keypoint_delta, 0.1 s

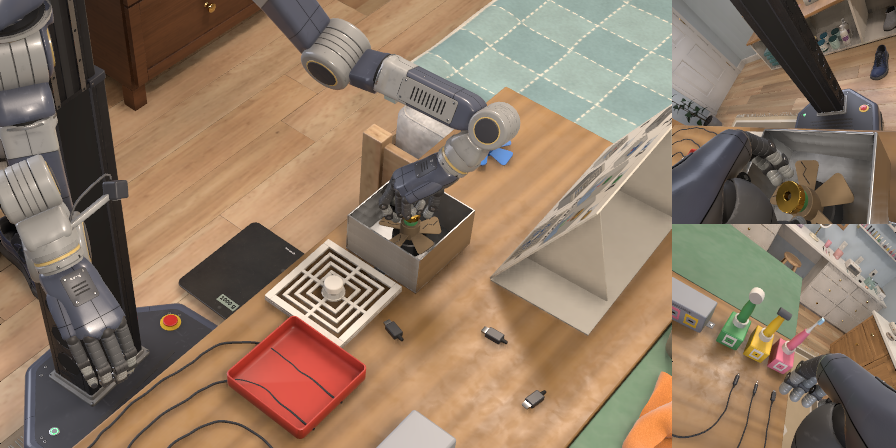R -264 1161 861, 0 100 0, 61 0 -79, 62, tips 14 8 125, 21 85 125, 4 86 125, -12 86 122, -28 88 109. L 163 1376 1318, 0 100 -1, 100 0 4, 38, tips 15 -20 124, 24 -73 125, 6 -74 125, -10 -40 66, -22 -39 59. Base. Camera 1465, 2 73 68, 100 -2 0

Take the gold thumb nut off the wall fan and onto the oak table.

R500500499497500505502500498t500500500i500500500m500500500r500500500 L500500500505500497496500503t500500500r500500500l500500500 B500500500
